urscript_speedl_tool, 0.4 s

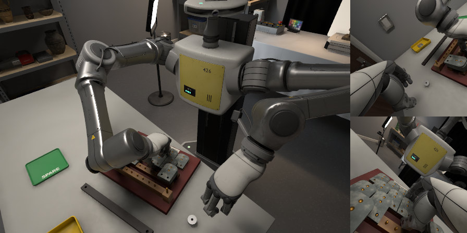R -79 546 437, 5 99 10, 52 -11 85, 52, tips 13 17 134, 26 85 135, 6 85 135, -11 45 62. L 93 462 240, 0 100 0, 79 0 61, 35, tips 14 -25 134, 25 -76 135, 7 -77 135, -11 -43 71. Base. Camera 589, -2 64 77, 100 4 0

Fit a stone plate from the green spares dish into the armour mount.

speedl(in_tool([0.000, 0.000, 0.000, 0.00, 0.00, 0.00]), a=5) # right
rq_move(111) # right
set_thumb([0.002, -0.029, 0.002]) # right
set_index([0.003, 0.015, 0.000]) # right
set_middle([-0.002, 0.019, 0.003]) # right
set_ring([0.000, 0.000, 0.000]) # right
speedl(in_tool([0.000, 0.000, 0.000, 0.00, 0.00, 0.00]), a=5) # left
rq_move(167) # left
set_thumb([0.000, 0.000, 0.000]) # left
set_index([0.000, 0.000, 0.000]) # left
set_middle([0.000, 0.000, 0.000]) # left
set_ring([0.000, 0.000, 0.000]) # left
set_base([0.000, 0.000, 0.000])
